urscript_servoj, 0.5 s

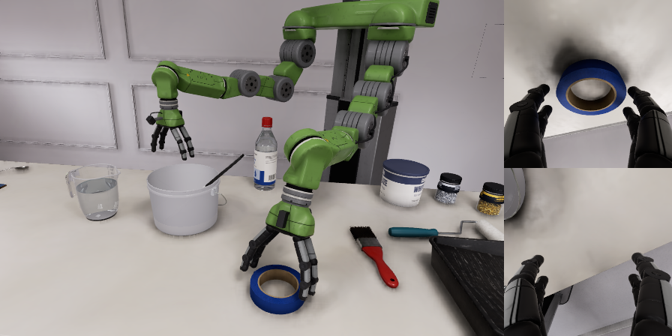R joints 2 35 53 15 133 130 -158, 655 -216 115, 0 1 -100, 32 -95 -1, 126, tips 18 -74 147, 18 74 147, -18 74 147, -18 -74 147. L joints 18 47 8 44 28 -93 -64, 732 409 39, 36 11 -93, -28 96 0, 118, tips 18 68 148, 18 -67 149, -18 -67 149, -18 67 149. Torso joints 593. Camera 1098 768 467, -59 -72 -36, -78 62 2
servoj([0.0365, 0.6185, 0.9197, 0.2677, 2.3298, 2.2659, -2.7514]) # right
rq_move(0) # right
set_thumb([0.018, -0.074, 0.147]) # right
set_index([0.018, 0.074, 0.147]) # right
set_middle([-0.018, 0.074, 0.147]) # right
set_ring([-0.018, -0.074, 0.147]) # right
servoj([0.3177, 0.8218, 0.1481, 0.7713, 0.4954, -1.6215, -1.1178]) # left
rq_move(15) # left
set_thumb([0.018, 0.068, 0.148]) # left
set_index([0.018, -0.067, 0.149]) # left
set_middle([-0.018, -0.067, 0.149]) # left
set_ring([-0.018, 0.067, 0.149]) # left
set_torso([0.593])

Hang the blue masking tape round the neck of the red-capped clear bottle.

servoj([0.0362, 0.6205, 0.9169, 0.2672, 2.3302, 2.2651, -2.7506]) # right
servoj([0.3252, 0.9109, 0.0688, 0.6581, 0.4616, -1.5281, -1.1641]) # left
rq_move(46) # left
set_thumb([0.018, 0.058, 0.147]) # left
set_index([0.018, -0.059, 0.147]) # left
set_middle([-0.018, -0.059, 0.147]) # left
set_ring([-0.018, 0.059, 0.147]) # left
